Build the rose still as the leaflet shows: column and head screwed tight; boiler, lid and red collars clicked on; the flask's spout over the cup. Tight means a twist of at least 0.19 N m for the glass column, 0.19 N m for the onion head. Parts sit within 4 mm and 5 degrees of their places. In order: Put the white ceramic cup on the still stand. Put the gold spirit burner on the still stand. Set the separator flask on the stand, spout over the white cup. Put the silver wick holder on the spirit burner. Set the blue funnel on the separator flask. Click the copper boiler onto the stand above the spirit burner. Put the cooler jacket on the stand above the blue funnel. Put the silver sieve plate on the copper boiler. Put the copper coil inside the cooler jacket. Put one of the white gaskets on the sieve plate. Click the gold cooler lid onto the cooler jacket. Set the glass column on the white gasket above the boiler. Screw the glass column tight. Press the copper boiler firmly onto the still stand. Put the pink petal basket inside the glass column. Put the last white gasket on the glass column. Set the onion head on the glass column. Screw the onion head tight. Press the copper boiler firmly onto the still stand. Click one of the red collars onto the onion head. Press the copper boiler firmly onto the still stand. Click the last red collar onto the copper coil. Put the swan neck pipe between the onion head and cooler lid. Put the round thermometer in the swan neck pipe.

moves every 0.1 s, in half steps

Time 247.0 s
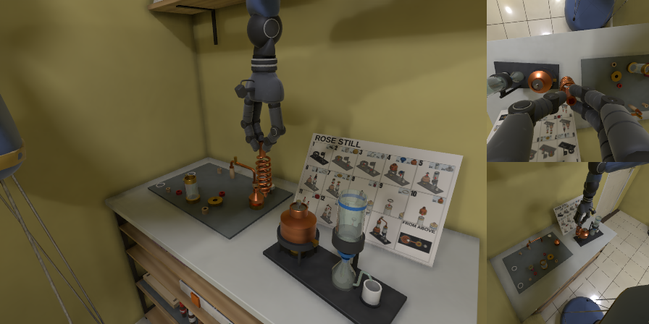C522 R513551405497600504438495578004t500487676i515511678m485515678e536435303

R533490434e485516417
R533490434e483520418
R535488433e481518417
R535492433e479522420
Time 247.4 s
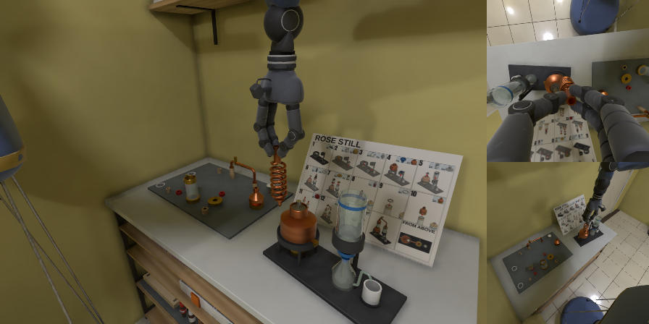C522 R521549390497600505438494578004t500487676i515511678m485515678e532439285

R531492442e481520435
R526494452e484518447
R519494467e487514462
R514494476e489510472
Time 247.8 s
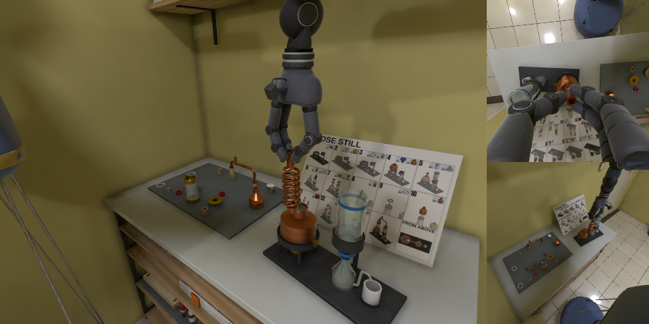C522 R526549381497600504438494578004t500487676i515511678m485515678e529442274

R506496487
hold
hold
hold
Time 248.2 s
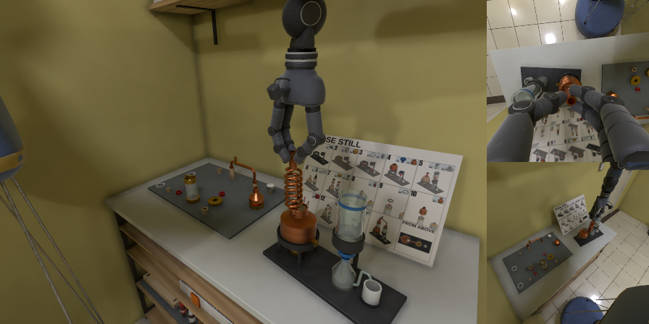C522 R527549380497600504438495578004t500487676i515511678m485515678e528443272

R496494500e499502493
R496486500e499494493
R498474499e499480497
R497458501e500468496
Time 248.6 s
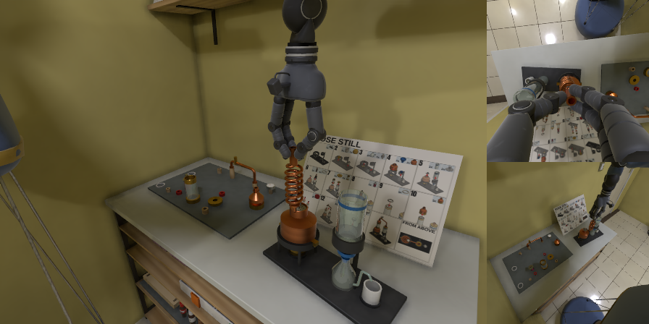C522 R527545380497600504438495578004t500487676i515511678m485515678e528440272

R496446500e498460495
R496444500e498460495
R496450500e498462495
R498458499e498466495
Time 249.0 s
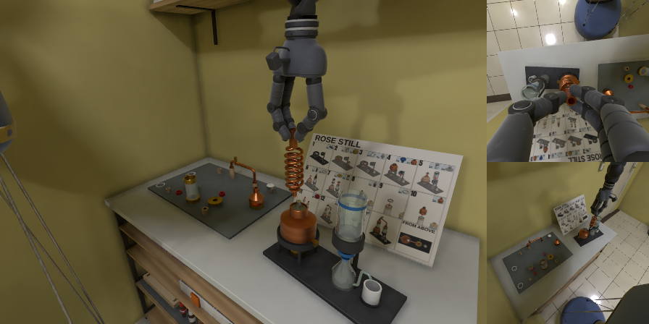C522 R527535380497600504438495578004t500487676i515511678m485515678e528431272

R498462499e498468495
R497464501e500470496
R496458500e500466496
R496458500e499460497
